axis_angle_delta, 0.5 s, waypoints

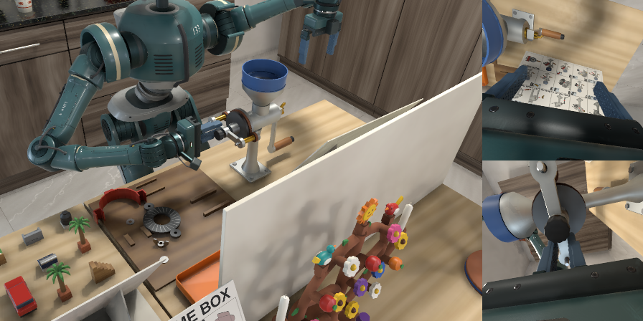R 379 -46 974, 0 100 0, 1 0 -100, 18. L 440 265 1150, 0 0 -100, 0 100 0, 110. Base. Camera 1192 -697 1682, -58 54 -62, 64 77 7

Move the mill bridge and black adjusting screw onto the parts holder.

right position: 0.5 -5.7 -1.2; rotation: -1.00 -0.01 -0.02 10.5; gripper: 0.0
left position: 0.0 -0.1 0.0; rotation: 0.40 0.83 -0.38 0.1
base: 0.0 0.0 0.0
